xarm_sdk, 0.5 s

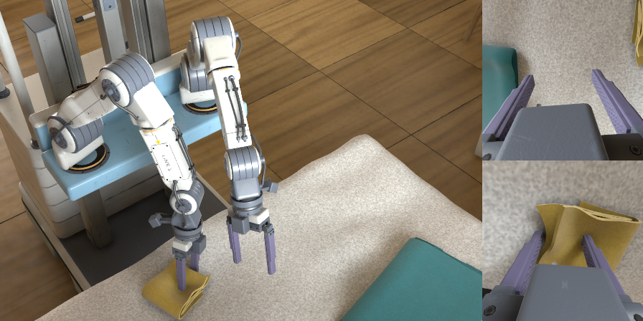R 647 -122 27, 9 -15 -99, 49 -86 17, 54. L 800 -34 167, 28 -12 -95, -91 -36 -23, 80. Camera 1542 -550 1322, -61 41 -68, 58 81 -4
right.set_servo_cartesian([647.1, -122.0, 26.5, 170.1, -0.1, 29.7])
right.set_gripper_position(577)
left.set_servo_cartesian([800.0, -33.8, 167.3, -166.7, -12.0, -71.4])
left.set_gripper_position(850)

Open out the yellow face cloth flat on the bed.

right.set_servo_cartesian([655.7, -139.7, 26.2, 171.2, 0.1, 29.7])
right.set_gripper_position(369)
left.set_servo_cartesian([800.1, -33.9, 167.0, -166.7, -12.0, -71.4])
